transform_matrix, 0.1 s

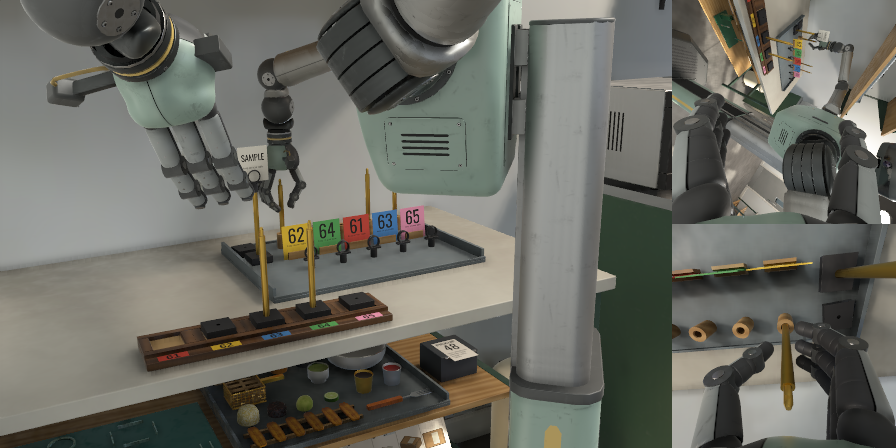R 541 -578 123, 0 0 -100, 74 68 0, 24, tips 0 -21 144, 23 21 146, 0 21 146, -23 21 146. L 206 365 450, 11 -87 -47, 24 -44 87, 126, tips 0 76 145, 23 -74 147, 0 -74 147, -23 -74 147. Base. Camera -114 959 527, 31 -91 -27, -95 -31 -3
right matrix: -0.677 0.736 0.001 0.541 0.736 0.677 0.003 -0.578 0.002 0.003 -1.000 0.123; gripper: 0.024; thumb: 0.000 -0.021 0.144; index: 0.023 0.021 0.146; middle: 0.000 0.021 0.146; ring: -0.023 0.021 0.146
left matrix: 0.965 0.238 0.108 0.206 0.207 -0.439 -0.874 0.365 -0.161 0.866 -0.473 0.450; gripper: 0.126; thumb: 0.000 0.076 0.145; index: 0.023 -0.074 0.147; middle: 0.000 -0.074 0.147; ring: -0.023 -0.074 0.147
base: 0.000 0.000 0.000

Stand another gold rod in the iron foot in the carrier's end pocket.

right matrix: -0.677 0.736 0.002 0.542 0.736 0.677 0.002 -0.580 0.000 0.003 -1.000 0.123; gripper: 0.029; thumb: 0.000 -0.024 0.145; index: 0.023 0.022 0.147; middle: 0.000 0.022 0.147; ring: -0.023 0.022 0.147
left matrix: 0.965 0.239 0.108 0.206 0.206 -0.439 -0.874 0.365 -0.162 0.866 -0.473 0.450
